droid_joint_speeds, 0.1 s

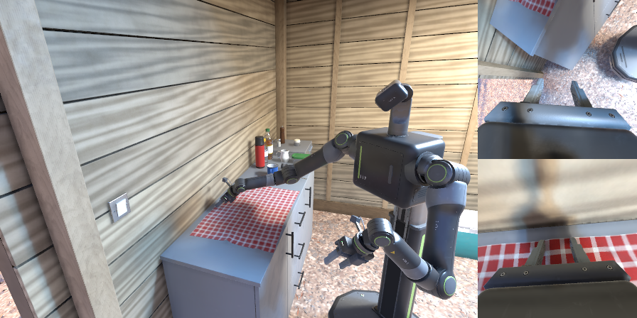R joints 35 39 38 8 -40 37, 659 -669 21, 52 -52 -68, -71 -71 0, 50. L joints 21 20 121 51 -106 -77, 497 176 161, 32 -49 -81, -85 21 -47, 55. Torso joints 772. Camera 1047 769 830, -33 -88 -34, -93 37 -6

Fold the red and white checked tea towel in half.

[-0.01, -0.01, -0.05, -0.01, 0.05, 0.01, 0.55, 0.01, -0.01, -0.01, -0.01, -0.01, -0.01, 0.50, 0.000]
